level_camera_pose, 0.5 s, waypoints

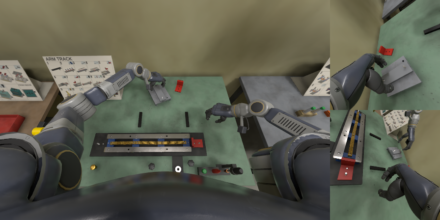R 270 613 264, 0 100 0, -87 0 50, 32, tips 15 23 125, 24 70 126, 7 70 125, -10 40 66, -21 39 60. L -53 634 509, -5 100 8, -89 0 -46, 66, tips 15 -7 125, 24 -87 125, 6 -87 125, -10 -40 66, -22 -39 59. Base. Head 0 62. Camera 746, 0 88 47, 100 0 0
R567653316500600500413500550032t500500500i500500500m500500500r500500500l500500500 L487658377495600508411500454066t500500500i500500500m500500500r500500500l500500500 B500500500 E500500

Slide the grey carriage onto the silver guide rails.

R567653316500600500413500549032 L489665379496599509410500457065
